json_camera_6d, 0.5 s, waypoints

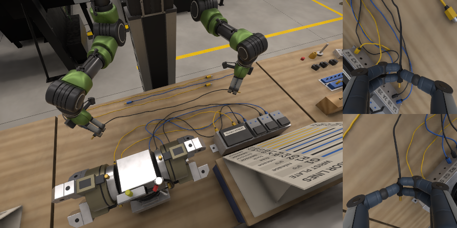R -299 75 653, 27 60 75, 89 13 -43, 2, tips 0 -9 127, 12 9 131, -12 10 131. L 290 -109 766, -11 75 66, 42 -56 71, 2, tips 0 9 127, 12 -9 131, -12 -10 131. Base. Camera 691, -1 -55 -84
{"right": {"position": [-0.299, 0.075, 0.653], "rotation": [0.355, -0.789, 0.501, 0.895, 0.131, -0.427], "gripper": 0.002, "thumb": [0.000, -0.009, 0.127], "index": [0.012, 0.009, 0.131], "middle": [-0.012, 0.010, 0.131]}, "left": {"position": [0.290, -0.109, 0.766], "rotation": [-0.902, -0.353, 0.248, 0.416, -0.565, 0.713], "gripper": 0.002, "thumb": [0.000, 0.009, 0.127], "index": [0.012, -0.009, 0.131], "middle": [-0.012, -0.010, 0.131]}, "base": [0.000, 0.000, 0.000]}

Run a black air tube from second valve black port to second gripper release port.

{"right": {"position": [-0.167, 0.106, 0.660], "rotation": [-0.238, -0.819, 0.522, 0.911, -0.375, -0.171], "gripper": 0.000, "thumb": [0.000, 0.000, 0.122], "index": [0.012, -0.002, 0.124], "middle": [-0.012, -0.001, 0.123]}, "left": {"position": [0.343, -0.051, 0.756], "rotation": [-0.443, -0.746, 0.496, 0.848, -0.170, 0.501], "gripper": 0.000, "thumb": [0.000, 0.001, 0.123], "index": [0.012, 0.002, 0.124], "middle": [-0.012, 0.001, 0.124]}, "base": [0.000, 0.000, 0.000]}
